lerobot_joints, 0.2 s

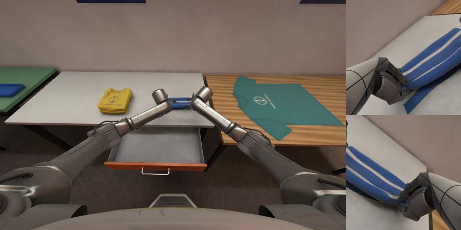R joints 40 24 -42 78 15 -65 49, 765 -161 864, 5 0 -100, 100 0 5, 1, tips 18 48 131, 25 63 135, 6 65 135, -11 60 131. L joints 47 17 -55 70 13 -63 62, 769 59 850, 6 0 -100, -100 0 -6, 0, tips 19 -49 132, 26 -63 135, 7 -61 135, -11 -57 131. Torso joints 807. Base. Head 0 50. Camera 134 0 1501, 64 0 -77, 0 -100 0
{"right_j1.pos": 39.6, "right_j2.pos": 23.6, "right_j3.pos": -42.0, "right_j4.pos": 78.3, "right_j5.pos": 14.5, "right_j6.pos": -64.6, "right_j7.pos": 48.7, "right_grip.pos": 1, "right_thumb_x.pos": 18.3, "right_thumb_y.pos": 47.5, "right_thumb_z.pos": 131.4, "right_index_x.pos": 24.9, "right_index_y.pos": 63.4, "right_index_z.pos": 134.8, "right_middle_x.pos": 6.3, "right_middle_y.pos": 65.4, "right_middle_z.pos": 135.3, "right_ring_x.pos": -11.5, "right_ring_y.pos": 59.6, "right_ring_z.pos": 131.5, "left_j1.pos": 46.9, "left_j2.pos": 17.3, "left_j3.pos": -54.7, "left_j4.pos": 70.2, "left_j5.pos": 12.7, "left_j6.pos": -62.8, "left_j7.pos": 61.6, "left_grip.pos": 0, "left_thumb_x.pos": 18.5, "left_thumb_y.pos": -49.1, "left_thumb_z.pos": 131.8, "left_index_x.pos": 25.7, "left_index_y.pos": -62.9, "left_index_z.pos": 135.4, "left_middle_x.pos": 6.9, "left_middle_y.pos": -61.3, "left_middle_z.pos": 134.8, "left_ring_x.pos": -11.0, "left_ring_y.pos": -57.5, "left_ring_z.pos": 131.3, "t1.pos": 807.3, "forward.pos": 0.0, "left.pos": 0.0, "turn_left.pos": 0.0, "pan.pos": 0.1, "tilt.pos": 50.1}

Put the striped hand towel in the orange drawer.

{"right_j1.pos": 39.6, "right_j2.pos": 23.6, "right_j3.pos": -42.0, "right_j4.pos": 78.3, "right_j5.pos": 14.6, "right_j6.pos": -64.6, "right_j7.pos": 48.7, "right_grip.pos": 0, "right_thumb_x.pos": 19.3, "right_thumb_y.pos": 63.7, "right_thumb_z.pos": 124.3, "right_index_x.pos": 23.1, "right_index_y.pos": 51.5, "right_index_z.pos": 130.0, "right_middle_x.pos": 6.1, "right_middle_y.pos": 57.2, "right_middle_z.pos": 131.9, "right_ring_x.pos": -11.5, "right_ring_y.pos": 59.5, "right_ring_z.pos": 131.5, "left_j1.pos": 46.8, "left_j2.pos": 17.1, "left_j3.pos": -54.9, "left_j4.pos": 69.2, "left_j5.pos": 12.4, "left_j6.pos": -61.8, "left_j7.pos": 61.7, "left_grip.pos": 0, "left_thumb_x.pos": 19.5, "left_thumb_y.pos": -66.3, "left_thumb_z.pos": 123.7, "left_index_x.pos": 22.8, "left_index_y.pos": -48.6, "left_index_z.pos": 129.8, "left_middle_x.pos": 6.5, "left_middle_y.pos": -55.3, "left_middle_z.pos": 132.2, "left_ring_x.pos": -11.0, "left_ring_y.pos": -57.4, "left_ring_z.pos": 131.3, "t1.pos": 807.3, "forward.pos": 0.0, "left.pos": 0.0, "turn_left.pos": 0.0, "pan.pos": 0.1, "tilt.pos": 50.1}
